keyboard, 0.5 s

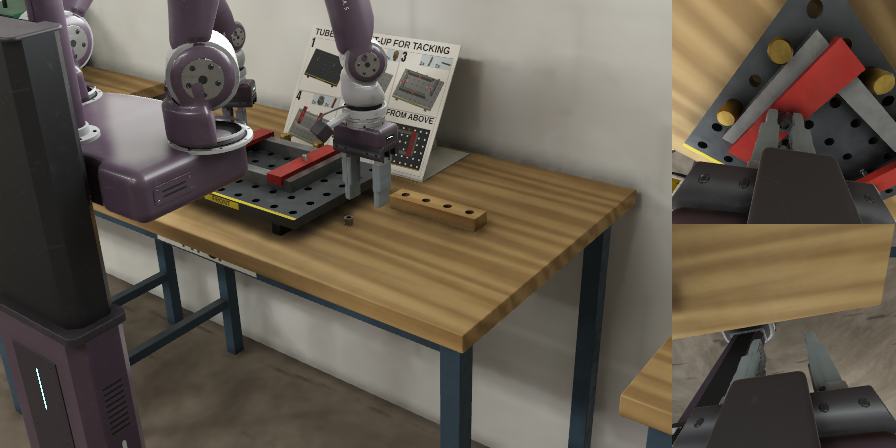R 19 571 1277, -1 100 0, 77 1 -64, 48. L -255 647 1798, 0 100 -1, 99 0 -14, 16. Base. Camera 1603, -2 44 90, 100 5 0

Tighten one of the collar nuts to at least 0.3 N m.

L> w1 e58 x16
